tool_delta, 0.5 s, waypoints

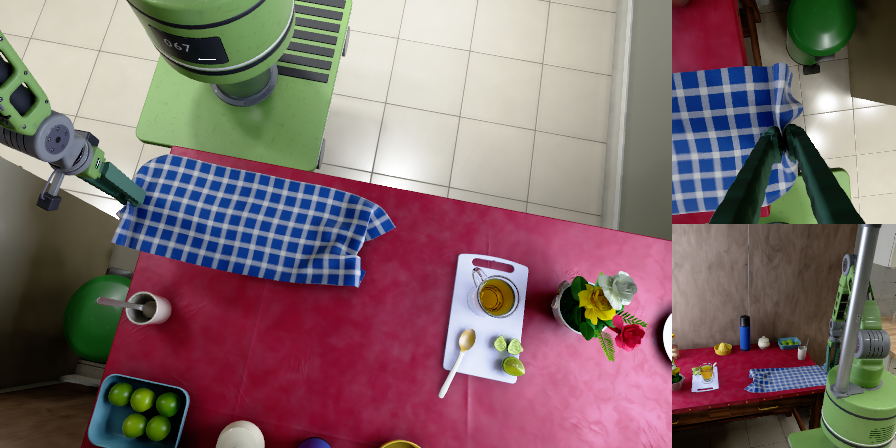R -441 953 291, 0 100 0, -98 0 19, 3. Camera 1735, 0 97 23, 100 0 0

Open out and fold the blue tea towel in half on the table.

R500377350508500500497
